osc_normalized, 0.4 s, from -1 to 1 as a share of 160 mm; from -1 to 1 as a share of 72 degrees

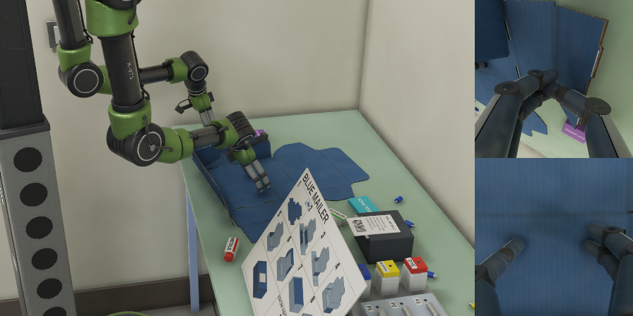R 507 -37 22, 39 -5 -92, -2 -100 5, 72, tips 0 -45 145, 12 46 147, -12 43 146. L 483 212 55, 15 -42 -89, 16 90 -40, 0, tips 0 -6 140, 12 -3 146, -12 -3 146. Base. Camera -297 -1551 1043, 39 79 -48, 90 -44 0

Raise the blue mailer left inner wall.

[0.000, 0.000, 0.000, 0.000, 0.000, 0.000, -0.40, 0.000, -0.007, 0.000, 0.000, 0.000, 0.000, 0.000, 0.050, 0.000, 0.000, 0.000, 0.000, 0.000, 0.000, 0.000, 1.00, 0.000, 0.039, 0.017, 0.000, -0.032, 0.014, 0.000, -0.023, 0.010, 0.000, 0.000, 0.000]
